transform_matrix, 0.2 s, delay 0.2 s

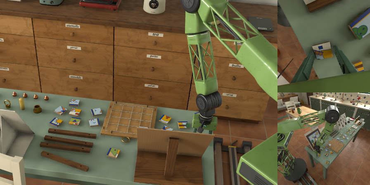R 554 -52 11, 0 0 -100, 74 67 0, 59. Base. Camera -263 1064 1262, 61 -52 -59, -62 -78 5
matrix: -0.672 0.741 0.000 0.554 0.741 0.672 0.000 -0.052 0.000 0.000 -1.000 0.011; gripper: 0.059
base: 0.000 0.000 0.000

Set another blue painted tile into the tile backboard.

matrix: -0.672 0.741 0.000 0.553 0.741 0.672 0.000 -0.053 0.000 0.000 -1.000 0.010; gripper: 0.045
